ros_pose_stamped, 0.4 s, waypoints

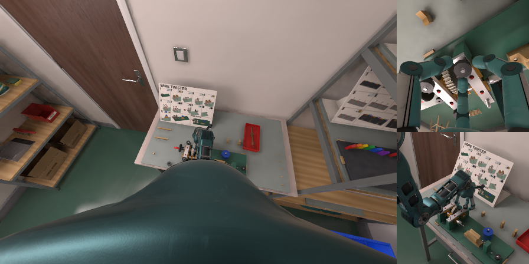R 460 16 123, -1 0 -100, -93 -38 1, 37, tips 0 -27 152, 23 13 152, -23 13 152. Base. Camera 96 5 919, 50 3 -87, 7 -100 0
pose: {position: {x: 0.4604, y: 0.0165, z: 0.1231}, orientation: {x: 0.830, y: -0.558, z: -0.003, w: 0.001}}
gripper: {position: 0.0368}
thumb: {thumb_x: 0.0000, thumb_y: -0.0269, thumb_z: 0.1522}
index: {index_x: 0.0228, index_y: 0.0131, index_z: 0.1520}
middle: {middle_x: -0.0233, middle_y: 0.0135, middle_z: 0.1524}
base: {forward: 0.0000, left: 0.0000, turn_left: 0.000}

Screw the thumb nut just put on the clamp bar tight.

pose: {position: {x: 0.4609, y: 0.0159, z: 0.1227}, orientation: {x: 0.975, y: -0.222, z: 0.000, w: 0.001}}
gripper: {position: 0.0373}
thumb: {thumb_x: 0.0000, thumb_y: -0.0270, thumb_z: 0.1522}
index: {index_x: 0.0232, index_y: 0.0131, index_z: 0.1521}
middle: {middle_x: -0.0237, middle_y: 0.0134, middle_z: 0.1525}
